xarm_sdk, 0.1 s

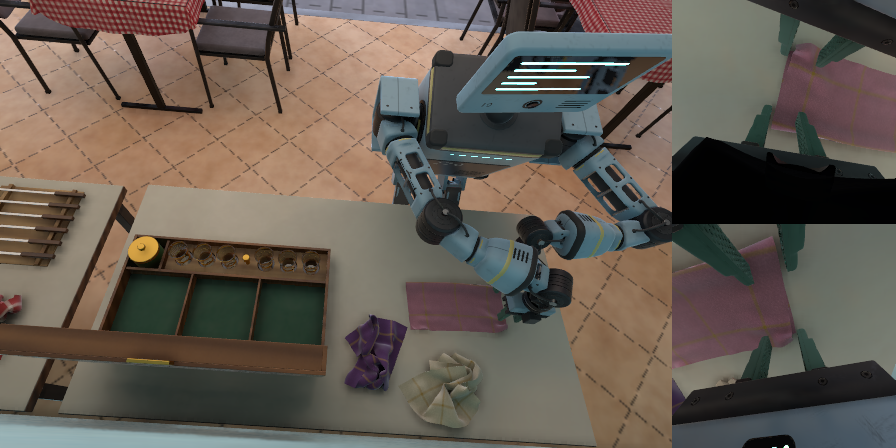R 544 125 51, 7 -5 -100, 2 100 -5, 37. L 456 129 44, 43 -4 -90, 4 -100 7, 35. Base. Camera 847 -415 1022, -50 3 -86, -5 100 6
right.set_servo_cartesian([544.2, 124.9, 50.9, -177.2, 3.8, 179.1])
right.set_gripper_position(286)
left.set_servo_cartesian([456.4, 129.0, 43.8, 175.8, -25.3, 4.3])
left.set_gripper_position(267)
base.move(0.0, 0.0, 0.0)

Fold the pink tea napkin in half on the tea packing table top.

right.set_servo_cartesian([543.7, 128.6, 30.3, -177.3, 3.8, 180.1])
right.set_gripper_position(263)
left.set_servo_cartesian([454.7, 127.7, 30.8, 176.5, -26.0, 1.8])
base.move(-0.1, -0.1, 0.0)
